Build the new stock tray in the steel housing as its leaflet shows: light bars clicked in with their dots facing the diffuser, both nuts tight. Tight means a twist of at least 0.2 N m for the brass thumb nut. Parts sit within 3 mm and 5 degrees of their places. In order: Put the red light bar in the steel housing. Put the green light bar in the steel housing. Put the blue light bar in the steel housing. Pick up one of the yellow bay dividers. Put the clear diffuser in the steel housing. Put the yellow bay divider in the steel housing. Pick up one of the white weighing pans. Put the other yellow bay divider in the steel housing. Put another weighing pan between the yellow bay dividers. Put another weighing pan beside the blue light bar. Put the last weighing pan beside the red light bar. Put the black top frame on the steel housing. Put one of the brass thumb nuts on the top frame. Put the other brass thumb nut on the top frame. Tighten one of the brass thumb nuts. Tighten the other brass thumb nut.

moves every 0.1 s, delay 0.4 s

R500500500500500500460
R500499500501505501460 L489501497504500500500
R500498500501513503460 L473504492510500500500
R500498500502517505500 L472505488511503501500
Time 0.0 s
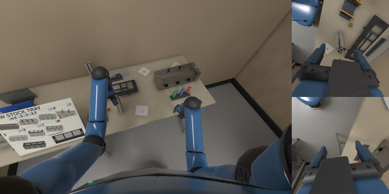C556 R562698342501599516431489572094e559654254 L454673362502600509446494584094e452643282

R500497500502518505460 L483503487508509502500
R501497499502518504500 L495501488505514503500
R502498500502518504500 L502500490503516503500
R502498501502518505500 L507500491502517503500
R501498502502518505500 L508501491502518504500
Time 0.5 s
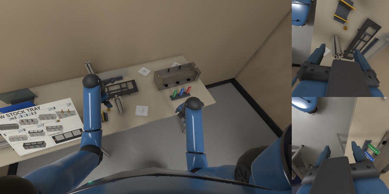C556 R563697342499598519454482587049e559654253 L444675357502597523454480587094e449648271

R501498501502517505500 L508501490502518504500
R501498500502517505500 L507501490502518503500
R501497500502518504500 L507503490502517503500
R501497500502518504500 L508504491502517504500
R501498501502518505500 L508505491502517504500
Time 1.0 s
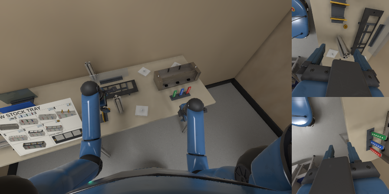C556 R563696342497597524488476596045e558654250 L447676351504596526488474596094e449650263

R501498501501518505500 L507505492502517504500
R501498500501518505500 L507507492502517504500
R501498500502517505500 L507507492503517504500
R501497500502517506500 L506507491503517505500
R501497500501517507500 L506507491503517505500
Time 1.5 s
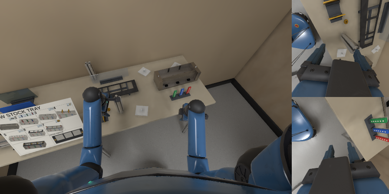C556 R563695343497596527521474594045e558654249 L451678347506596528519471594094e451652257

R501498501501517507500 L507508492502518504500
R501498501502517507500 L507508492502517504500
R501498501502517507500 L507507492503517504500
R501497501501517507500 L507507492503517504500
R500497500501517507500 L507507492503517504500
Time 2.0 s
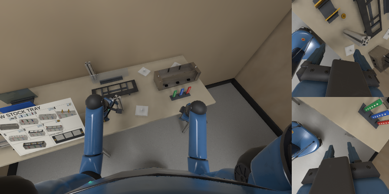C556 R564693343496595531554476580045e558654247 L455682343508595531552470580094e451653249

R500498500501517507500 L507507491503517504500
R501498500501517507500 L507507491503517505500
R502497500502517507500 L507508492503517505500
R501497501502518506500 L507507492503517505500
R501498501501517506500 L506507491503516506500
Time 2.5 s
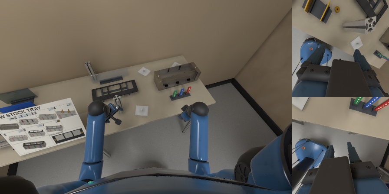C556 R564692344494593536583485554045e558654245 L459687338511594534579471554094e451654242

R501498501501517507500 L506507492504516506500
R501497500502517507500 L507507492504517505500
R501498500501513506500 L507507492504517505500
R501499500500508503500 L507508491504516505500
R500499500500504501500 L507507492504516506500
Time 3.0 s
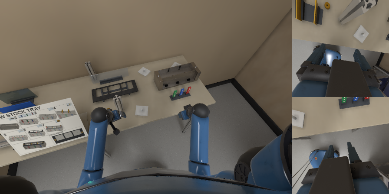C556 R565691344495592540596494526045e557654243 L463691333512593535594478526094e451654235

R500500500 L507507492504517506500
L507507492504517505500
L507508491503517505500
L506507492503516506500
L506507492504516506500
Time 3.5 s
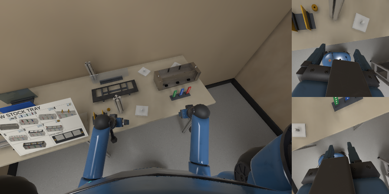C556 R565690344495591541599500512045e557654242 L467695329514591538599488493094e450653228

L505506493503513504500
L503503496502508502500
L502501498
L501500499500501500500
L500500500
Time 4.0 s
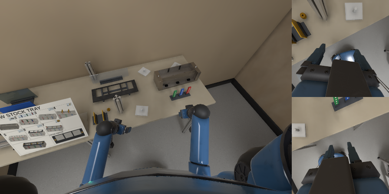C556 R565690344495591541599500512045e557654243 L470699325517590540592499462094e449653223

hold
hold
B502497501
B507489505
B513479510
B519470515
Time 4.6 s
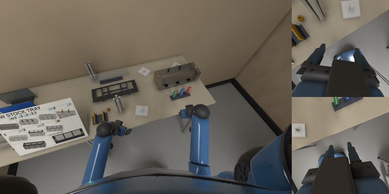C556 R565690344495591541599500512045e557654242 L471699324517590540592500460094e449652222

R505503504500500501500 B525462518
R504502503 B529455521
B532451524
B534449525
B534448525
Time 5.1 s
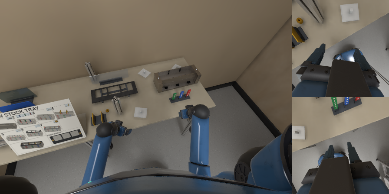C556 R566690345496591542599499512045e561654246 L471699325518590540592500460094e453653225

B533450525
B530454523
B527459520
B522466517
B516475512
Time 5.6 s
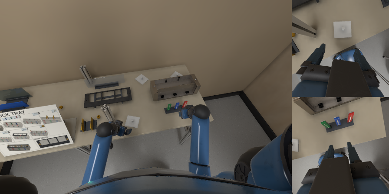C556 R565690344495591542599500512045e557654242 L470699324517590540592500460094e449652222

B509484507
hold
hold
hold
hold
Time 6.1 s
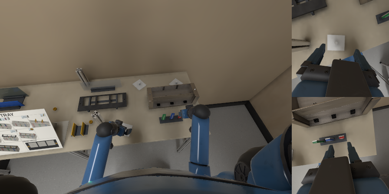C556 R565691343495591541599500512045e556654241 L470699324517590539592500460094e448652221

hold
hold
hold
hold
hold
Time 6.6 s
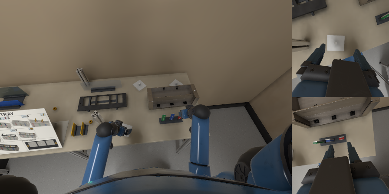C556 R566690344495591542599500512045e558654243 L471699325518590540592500460094e450652223

R499500499
R499507499
R500514500
R501512500
R500506500
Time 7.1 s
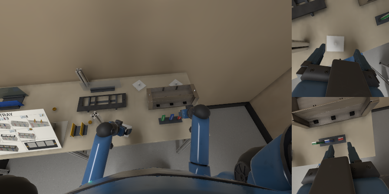C556 R566690344495591542599500512045e558654242 L471699324517590540592500460094e449652222

hold
hold
hold
hold
R501500500
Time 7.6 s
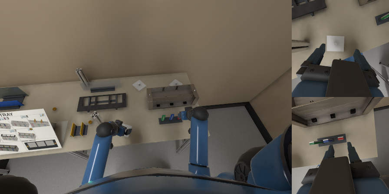C556 R565695344495591542599500512045e557653241 L470699324517590540592500460094e449652222

hold
hold
hold
R501514507
R502528514
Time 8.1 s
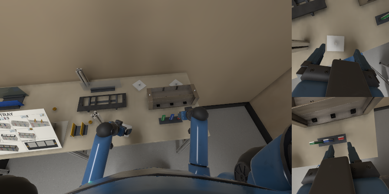C556 R565695344495591542599500512045e557653241 L471699324517590540592500460094e449652222

R502526513
R501517509
R500514507
R499513505
R499507503
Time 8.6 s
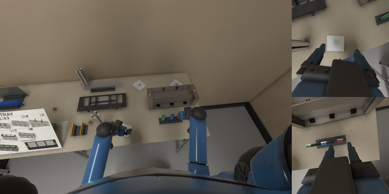C556 R566703348495591542599500512045e558654245 L471699324517590540592500460094e449652222

hold
R500500500
R500500500500500500460
R500500500500500500460
R500500500500500500460
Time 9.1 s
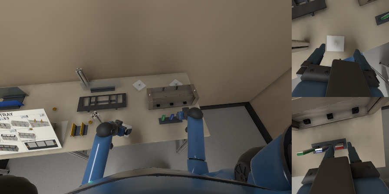C556 R566709351495591542599500512045e558654247 L471699324517590540592500460094e449652222

hold
R500499499500500500465
hold
hold
hold
R500490500
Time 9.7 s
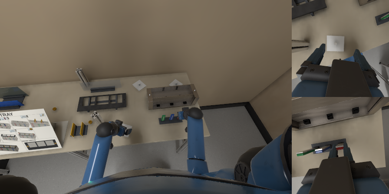C556 R566709351495591542599500512022e558654247 L471699324517590540592500460094e449652222

R499480501
R494477504
R486478510
R472482518
R461488526
R456490529
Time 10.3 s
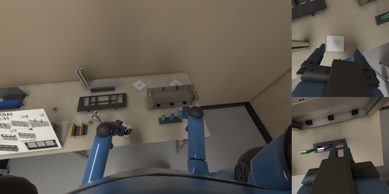C556 R565704351495591542599500512021e558654248 L471699324517590540592500460094e449652222

R456490529500499500500
R456490528
R458491527
R469501520
R481512512
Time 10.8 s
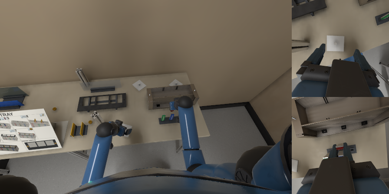C556 R546695363496591542599499512021e557653262 L471699324517590540592500460094e449652222

R492512505
R499506500
R501502499
hold
hold
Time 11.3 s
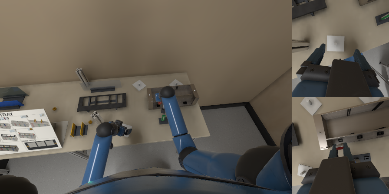C556 R530696374495591541599499512021e553651273 L471699324517590540592500460094e449652222

hold
hold
hold
hold
R500510505501500500500
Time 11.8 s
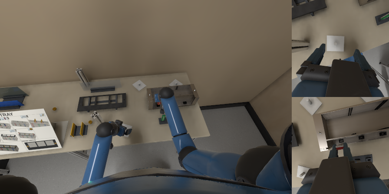C556 R530697374495591542599500513021e553651273 L471699324517590540592500460094e449652222

R499519509
R499516508501499500500
R500511504
R500509501
R500507499
R500503499
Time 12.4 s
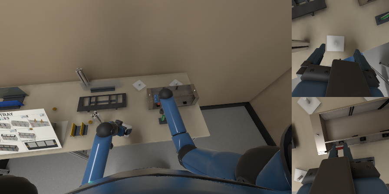C556 R529703377495590542599499513021e552650275 L471699324517590540592500460094e449652222

hold
hold
hold
R500505499
R500509499
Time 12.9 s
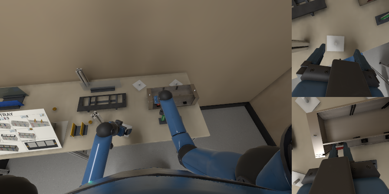C556 R529706378495590544599499513021e552650275 L471699324517590540592500460094e449652222

R500511499
R500510499
hold
hold
hold
R500504497
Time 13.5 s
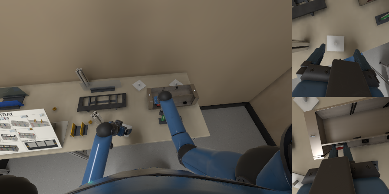C556 R529709379495590544599499513021e552650276 L471699325517590540592500460094e449652223

R500500497
R500498497
R500497497
R500496497
hold
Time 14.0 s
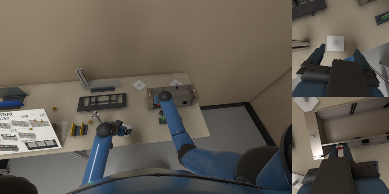C556 R529708378495590544599499513021e552650274 L471699324517590540592500460094e449652221

hold
R500496497499500500517
hold
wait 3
R500498499
hold
